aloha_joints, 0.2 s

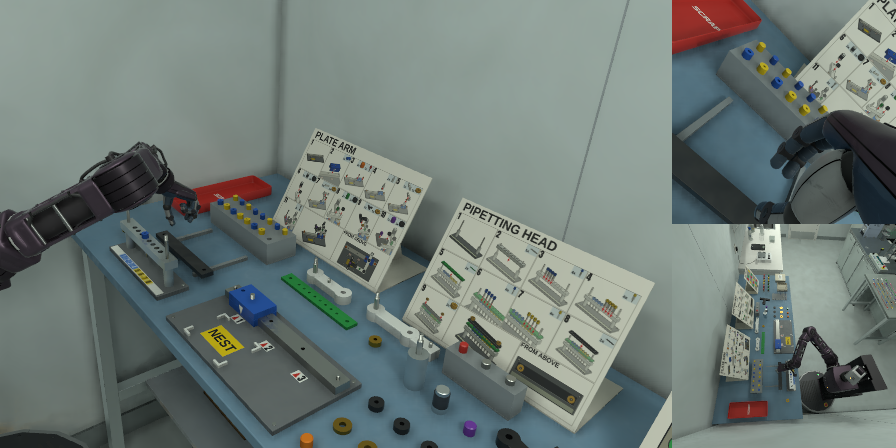R joints 135 42 -126 119 80 -62 80, 492 -129 117, 0 0 -100, 100 -4 0, 29, tips 13 18 104, 20 59 105, 6 60 106, -8 34 53, -18 33 48. Torso joints 532. Base. Camera -198 -1293 800, 65 61 -45, 71 -70 7
[2.361, 0.728, -2.194, 2.074, 1.400, -1.085, 1.391, 0.36, 0.013, 0.018, 0.104, 0.020, 0.059, 0.105, 0.006, 0.060, 0.106, -0.008, 0.034, 0.053, -0.018, 0.033, 0.048, 0.532, 0.000, 0.000, 0.000]

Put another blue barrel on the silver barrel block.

[2.270, 0.702, -2.198, 1.841, 1.431, -1.001, 1.182, 0.35, 0.013, 0.019, 0.104, 0.020, 0.060, 0.105, 0.006, 0.059, 0.106, -0.008, 0.034, 0.055, -0.018, 0.033, 0.049, 0.531, 0.000, 0.000, 0.000]
